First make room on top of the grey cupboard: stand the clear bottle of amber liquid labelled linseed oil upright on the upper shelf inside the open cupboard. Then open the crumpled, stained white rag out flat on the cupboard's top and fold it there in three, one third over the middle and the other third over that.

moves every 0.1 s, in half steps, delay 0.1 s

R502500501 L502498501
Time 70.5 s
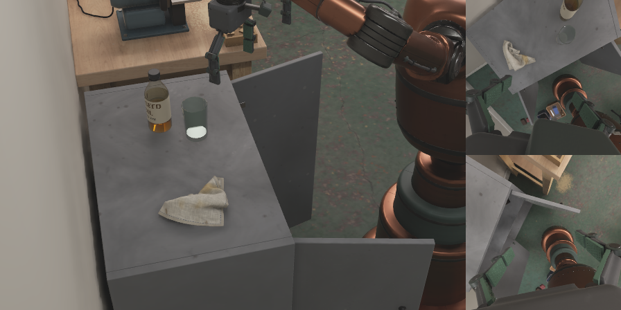C542 R543763702500600500553500585138e603708764 L495738597500600500553500585138e570689551

L501500498
L498504492499496502500
L493512481498490503500
L486522465495484504500
L481532452491476506500
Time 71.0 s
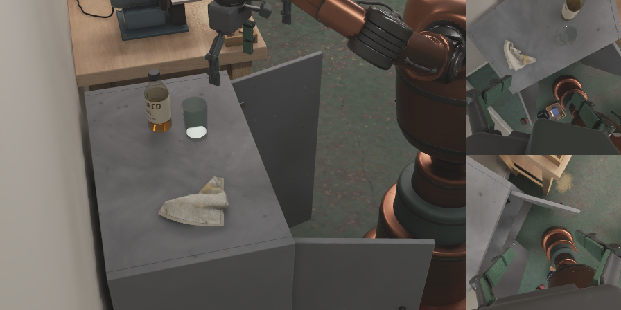C542 R543763702500600500553500585138e604708764 L494739595499600499550501587138e570691549

L474542443490470508500
L471554441488466511500e491552469
L465564443487464513500
L461574449488462516500e480572468
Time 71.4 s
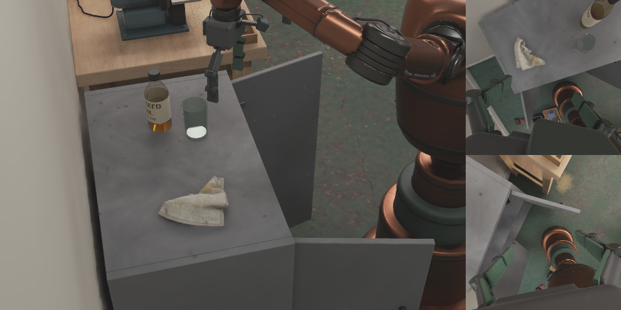C542 R543763702500600500553500585138e603708764 L490747585495600493533509594138e568700544

R500498500 L457580463485462519500e472582473
L453586484486464522500e462592481
L450588508487466525500e454592494
L445584538489470529500e448592507
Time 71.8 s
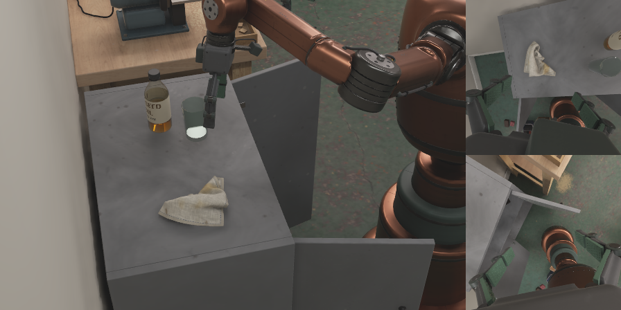C542 R543763702500600500553500585138e603708764 L482762578487598482509519598138e562715540

L446574567491474532500e442588520
L448562593494480536500e439582532
L449546617498484541500e437570543
L457530636501490543500e438562553
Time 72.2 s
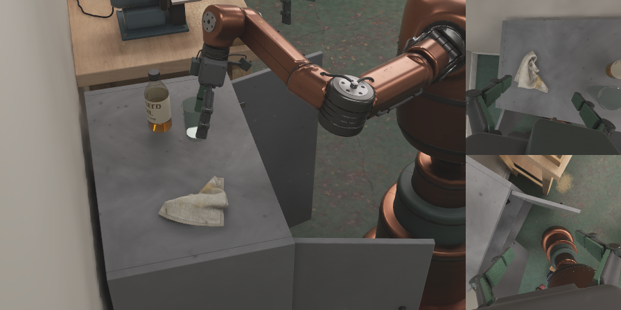C542 R543763702500600500553500585138e603708764 L472774590472592474489524597138e551731545

L464514650506494546500e440550561
L476502658510500544500e442544565
L483486657513502544500e448530567
L497482647513506539500e454524565
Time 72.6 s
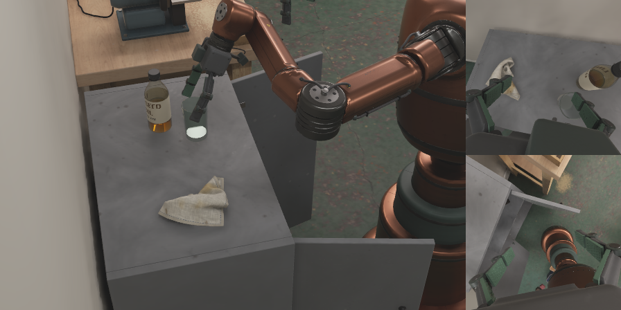C542 R543763702500600500553500585138e603709764 L465777616449582475479516596138e540739557

L502474636514506535500e463512559
L509476617514508530500
L511478595513508525500e476506542
L511482569511506516500
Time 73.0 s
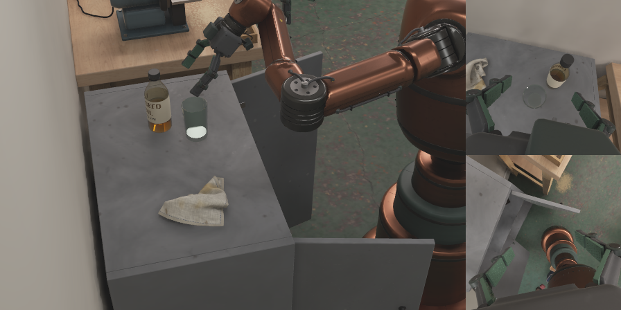C542 R543763702500600500553500585138e603708764 L465773640433572483480505598138e534742567

L508488540506504509500
L503492518
hold
hold
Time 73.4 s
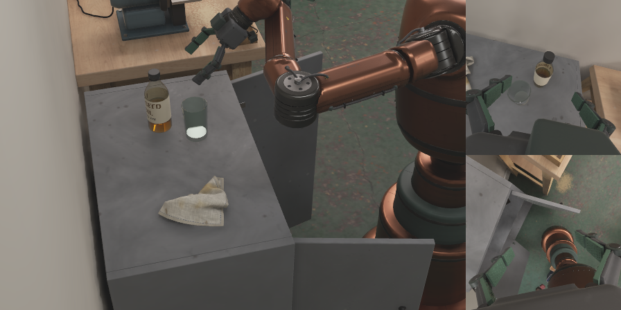C542 R543763702500600500553500585138e603708764 L466771647428568487482500598138e532742570

hold
L500500500500500500493
L497504498
L490512496500500500486
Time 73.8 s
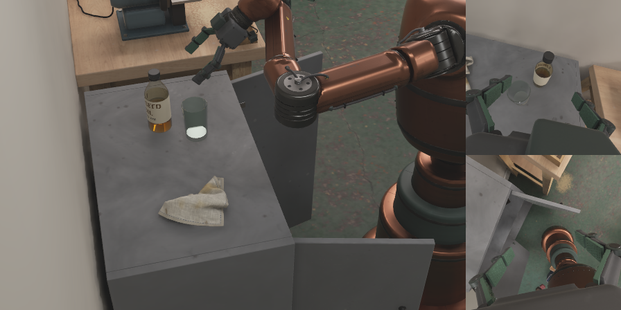C542 R543763702500600500553500585138e603708764 L466771647428568487482500598136e532742570

L477522495
L468532494500500500494e502506497
L459540493
L456546491499500502492
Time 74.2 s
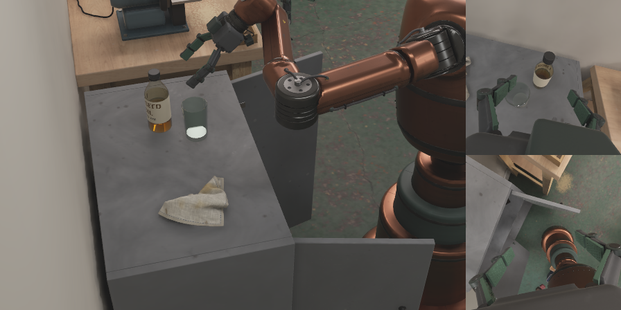C542 R543763702500600500553500585138e603708764 L462775646429569487482500598116e532743569

L452546491
L449548491501502503494
L447546490502502501500
L448546488
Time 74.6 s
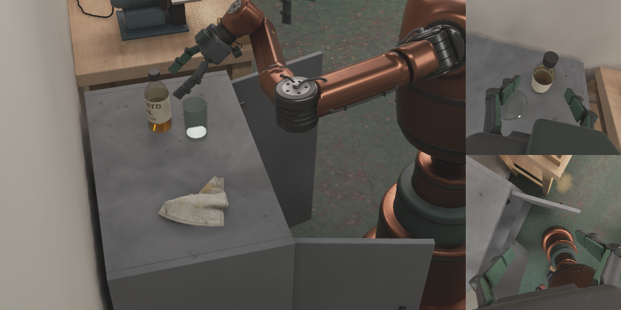C542 R543763702500600500553500585138e603708764 L453784644428568487482500598103e532748570

L448544488
L450546492
L455544493
L459538493
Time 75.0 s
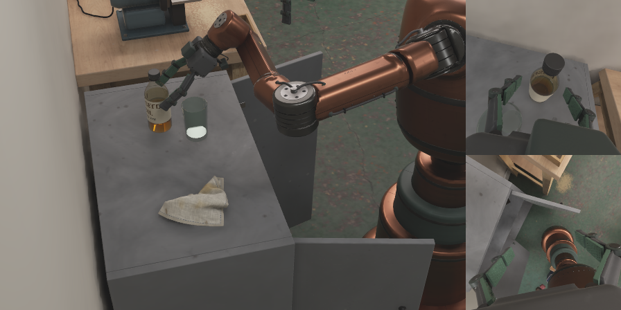C542 R543763702500600500553500585138e603708764 L444792642428569487482500598104e532752572

L470528495
L479520499
hold
L496504500
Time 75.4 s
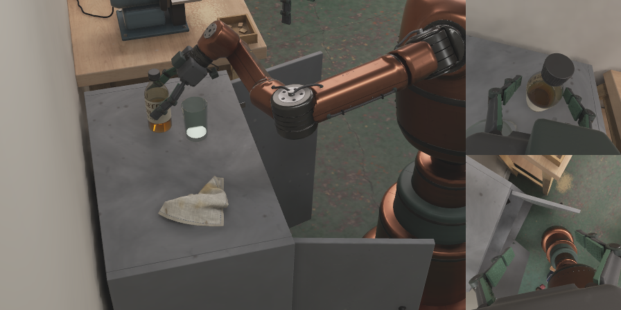C542 R543763702500600500553500585138e603708764 L438797641428568487483500598104e531754573

hold
hold
hold
hold
hold
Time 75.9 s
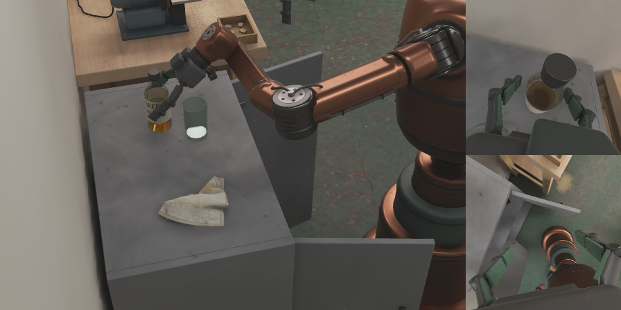C542 R543763702500600500553500585138e603708764 L438798641428568487483500598104e531754573

L504498500
L504496500
hold
hold
hold
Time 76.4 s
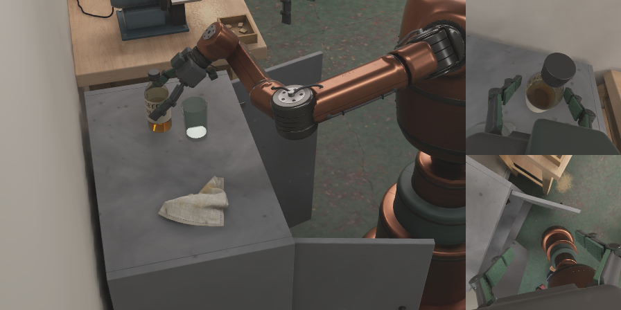C542 R543763702500600500553500585138e603708764 L438797641428568487483500598104e531754573

L500498500500500500460
L500498500500500500460
L502500501500500500460
L502500501e499494502
hold
L500498500500500500460
hold
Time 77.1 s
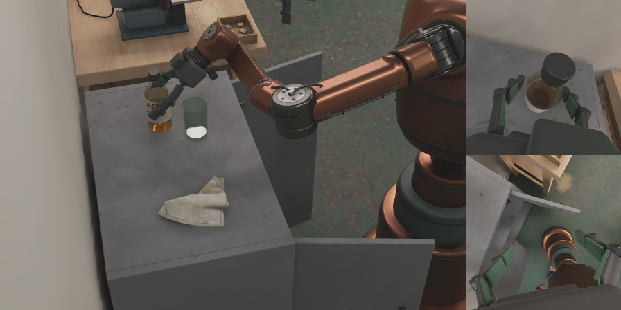C542 R543763702500600500553500585138e603708764 L438797641428568487483500598084e531753573

hold
hold
L502498501
hold
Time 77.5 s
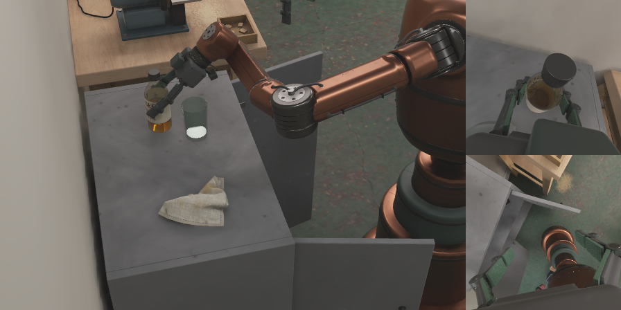C542 R543763702500600500553500585138e603708764 L438798641428568487483500598066e531753573

hold
hold
L502498501500500500490
hold
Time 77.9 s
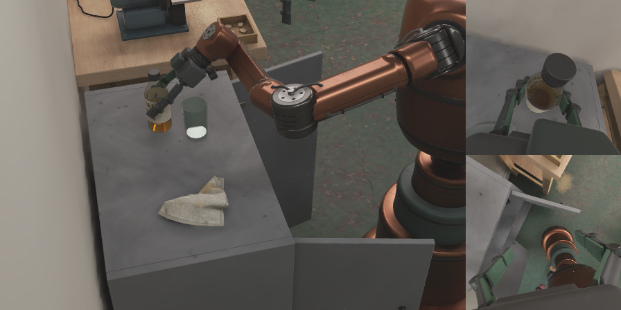C542 R543763702500600500553500585138e603708764 L438797641428568487483500598066e531753573

hold
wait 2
R502496501 L502494501
R503486499e500496500 L503482502e502510504
R503472499e501486498 L503468502e506510506
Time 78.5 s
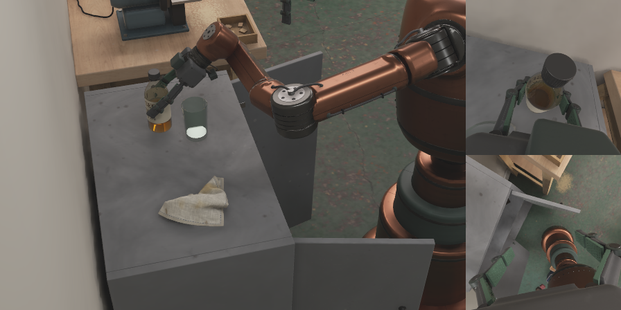C542 R543763702500600500553500585138e604708764 L438797641428568487483500598065e531754573

R503458499e503472495 L503452499501500503500e509504508
R504446500e504460493 L503440499e510492511
R504438500e505450492 L503432499e509486513
R502438501e505450492 L502432501e508482514
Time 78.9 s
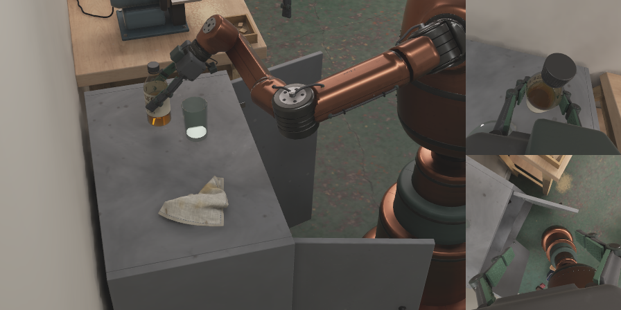C542 R543755702500600500553500585138e604701762 L438789642428568488483500599065e533753575

R502444501e504452493 L502440501e508480514
R502444501e504452493 L503444499e508476514
R503446499e503450495 L502444501e509472513
R503446499e505450496 L503444502e506468513
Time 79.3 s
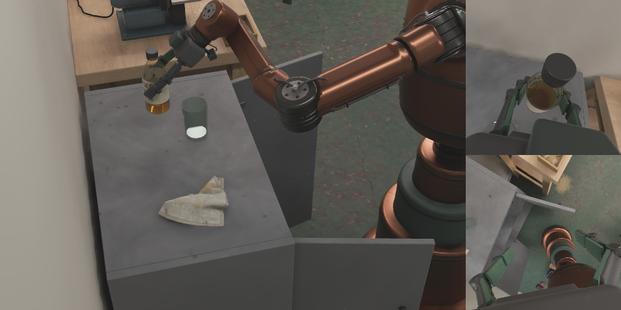C542 R543744702500600500553500585138e605693761 L438778642427568488483500599065e535749577

R503448499e503452495 L503446499e506470513
R502448501e505452496 L502448501e506472513
R502450501e502454497 L502450501e506474513
R502452501e504454498 L502450501500498500500e506474513
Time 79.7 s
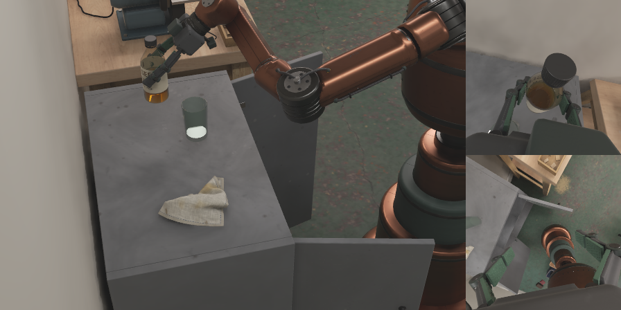C542 R543734702500600500553500585138e606684760 L438768642428568488483500599065e536744579

R502454501e502458497 L503452499e506476513
R501456503e502458497 L503452499e508478514
R502454501e501458498 L502452501e508480517
R502454501e501456498 L502452501e509482520
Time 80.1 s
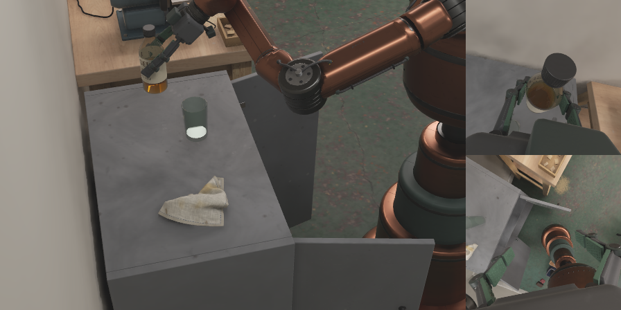C542 R543727702500600500553500585138e606676760 L438761642428568487482500598065e537740581

R502460501e501460498 L503460502e510486521
R502472501e500470500 L503470499e512498522
L502484501e510510521
hold
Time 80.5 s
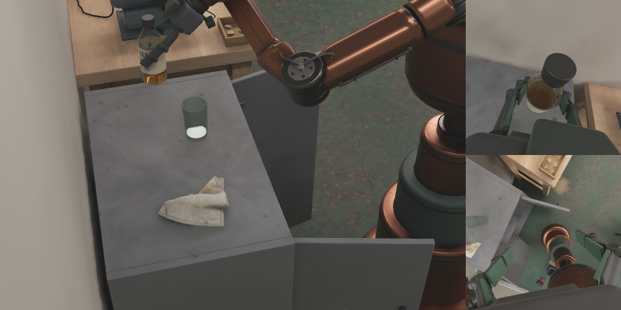C542 R543720702500600500553500585138e606671760 L438755642428568487482500598065e539739585

hold
hold
hold
hold
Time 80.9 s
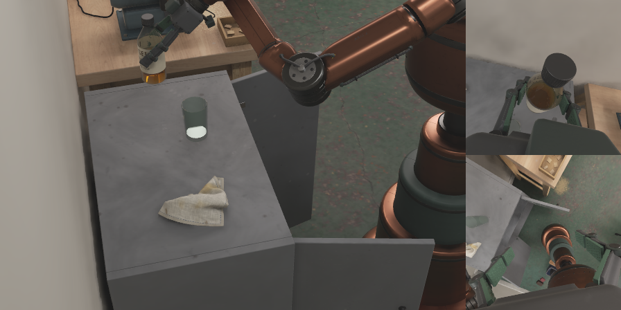C542 R543721702500600500553500585138e606671760 L438755642428568487482500598065e539740586

L514496500
L527496498
L545496496
L558496494
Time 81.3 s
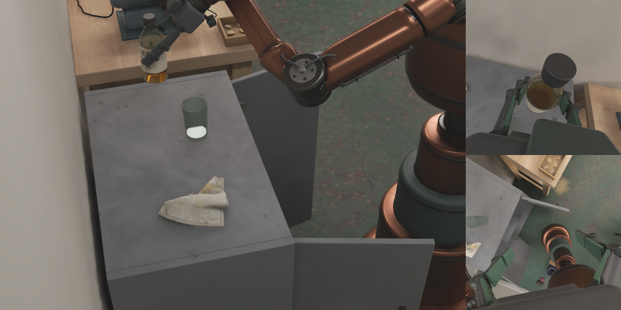C542 R543720702500600500553500585138e606671760 L441755641428568487482500598065e541741584

L574498495498502499500
L584502494
L589504495
L589506497
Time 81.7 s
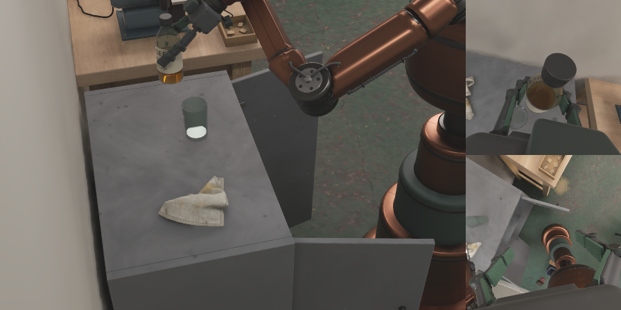C542 R543720702500600499553500585138e606671760 L453755641427568488483500599065e545745578

L587508498
L585510500499496497500e522522483
L585514497
L585520497501494498500
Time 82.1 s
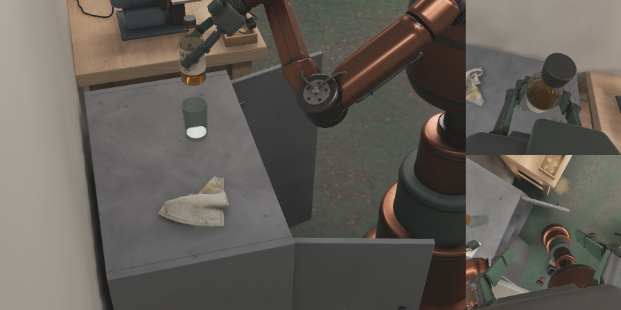C542 R543720702500600499553500585138e606670760 L469757640428568487483500598065e549749575

L585528497500494500500
L584532501500494500500
L583534503e527532495
L583536503498496499500
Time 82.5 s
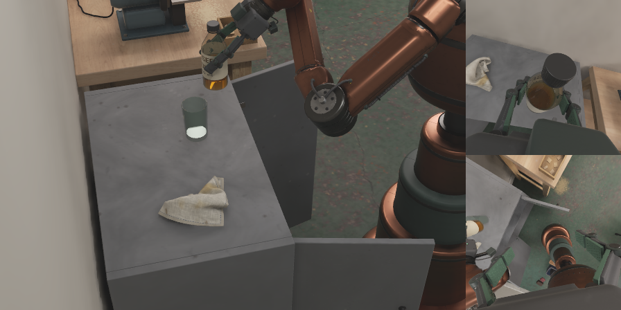C542 R543720702500600500553500585138e606671760 L483761640428568485480500598065e555756573

L582536505498496499500
L581538506
L576538510e514508490
L575544512e486464470
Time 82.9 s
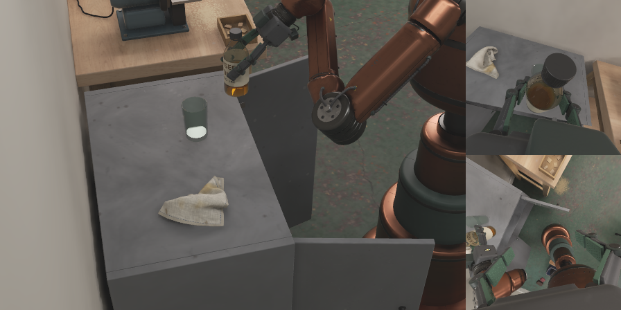C542 R543720702500600500553500585138e606671760 L499769641428568484478500598065e559761573

L572546510e467438462
L568552508e466440471
L564558503e486472481
L558562501
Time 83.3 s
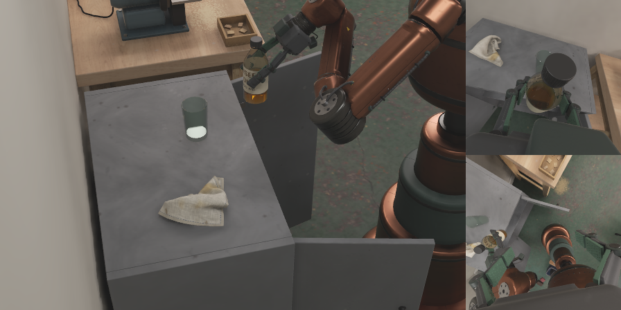C542 R543720702500600500553500585138e606670760 L510777643428567483478500598065e555752568

L550570499
L540576500e529528492
L531580496
L525582497
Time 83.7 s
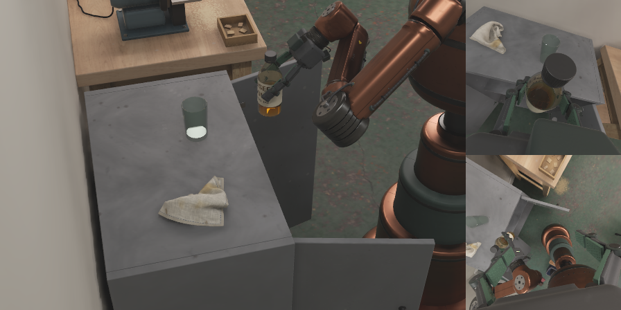C542 R543720702500600500553500585138e606670760 L519791643428568483478500597065e559756566

L521584497e526524488
L518584495
L514584492
L513584491e524518492
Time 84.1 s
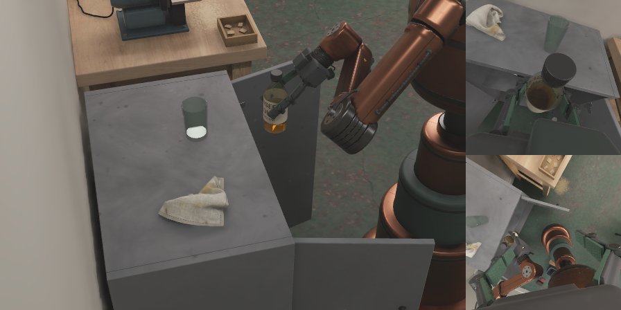C542 R543720702500600500553500585138e606671760 L521805642428568483478501597065e564761565

L511584490
L508584491
L507586488e520514494
L503582488
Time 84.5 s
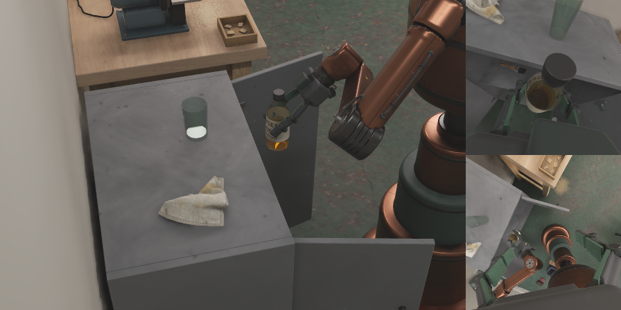C542 R543720702500600500553500585138e606671760 L523820640428568483478501597065e569764564

L501576487
L501568487
L500552488
L501536491e505502496
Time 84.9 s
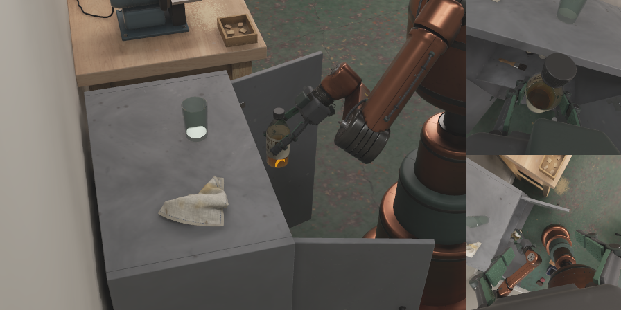C542 R543720702500600500553500585138e606671760 L523834638428568483478501597065e572767564

L502520494
hold
hold
hold
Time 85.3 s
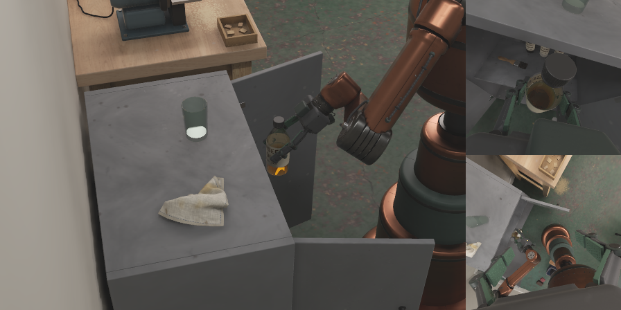C542 R543720702500600500553500585138e606671760 L523838637429568483478500598065e572767564

hold
R500502500 L502500501e509508496
R500510500e499514502 L501510498e533532493
R500524500e497528501 L503524499e558558491
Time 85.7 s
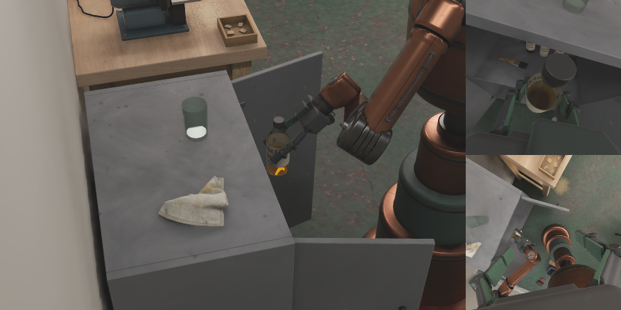C542 R543721702500600500553500585138e606671760 L523838637429568483478500597065e574768564

R502540501e498542503 L503538499e571580493
R502552501e497552505 L503548499e575590498
R502560501e497560505 L500558500e572592503
R500560500e495560504 L500558500e565586506
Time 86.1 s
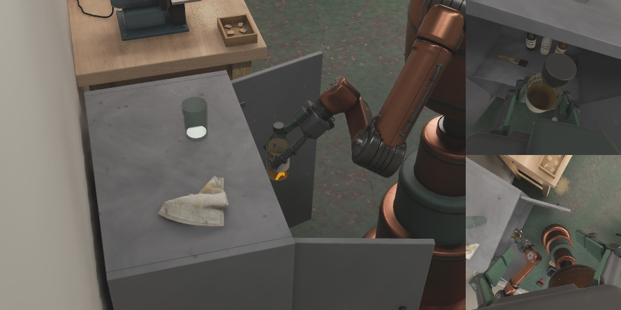C542 R543730702500600500553500585138e605680761 L523847637429568483478501597065e586783563

R500554500e495556504 L502554501e553578505
R500550500e495552504 L503550499e546572506
R502546501e495550504 L503546499e539568506
R502548501e495550504 L502546501e541568507
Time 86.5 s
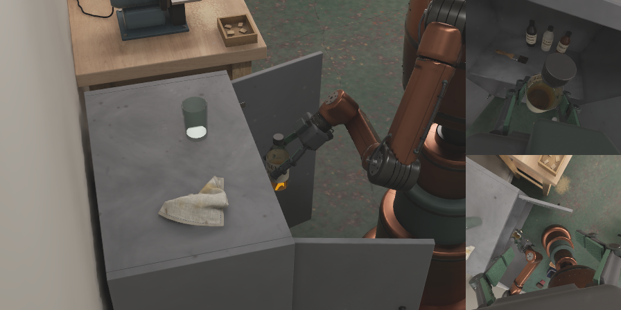C542 R543738702500600500553500585138e605690761 L523856637429568483478500598065e595797565

R502550501e495552504 L502546501500500500500e540568509
R502552501e494554506 L502548501e540568511
R502550501e494554506 L500548500e540566511
R500548500e494552506 L500548500e541566514
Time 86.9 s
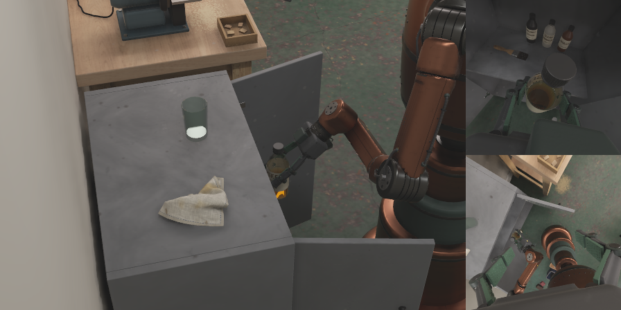C542 R543747702500600500553500585138e604699762 L523864637429568484478500598065e602809567

R500546500e492550505 L502546501e539564513
R500546500e492550505 L502544501e543564515
R502546501e494550506 L503544499e546564517
R503546499e493550507 L502544501e553566524
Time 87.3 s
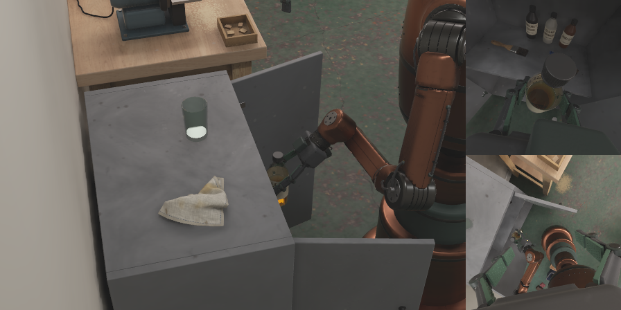C542 R543757702500600500553500585138e602708763 L523874637429568483478500597065e609820570

R503542499e494548506 L502542501e558566527
R503530499e492542505 L500530500e560564533
R503516499 L500516500e559546535
hold
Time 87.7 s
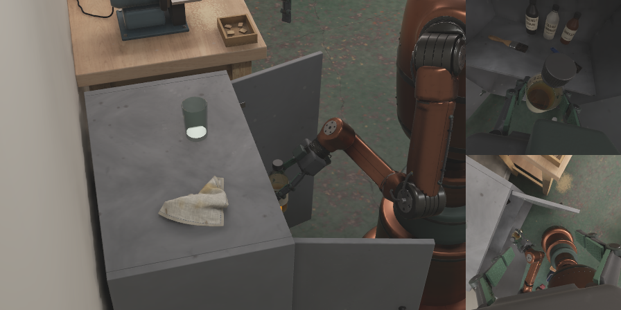C542 R543762702500600500553500585138e601716764 L523880637429569484478500598065e619831575

Le525506516
hold
hold
hold
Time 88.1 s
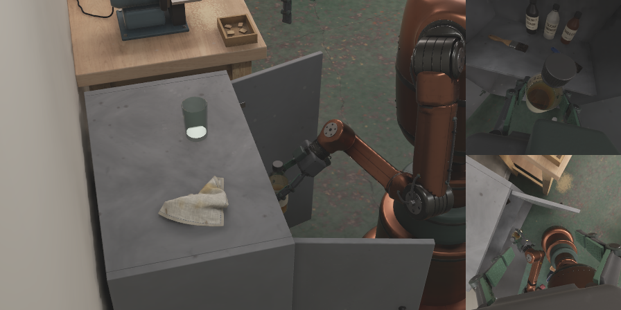C542 R543762702500600500553500585138e601715764 L523880637429568483478500597065e622832577

L494502498
R500500500 L486504496
L471510493
L460514491
